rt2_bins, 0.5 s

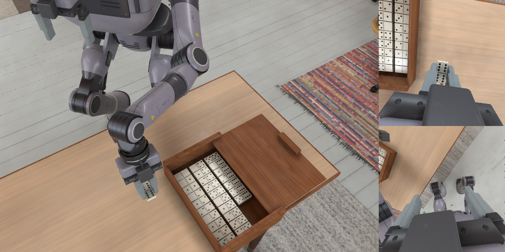R 398 62 934, 0 0 -100, 0 -100 0, 94. L 631 304 673, 21 18 -96, 67 -75 0, 23. Camera 948 487 1407, -59 -14 -80, -22 97 0

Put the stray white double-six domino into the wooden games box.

0 128 128 128 128 128 128 0 121 147 128 128 128 130 254
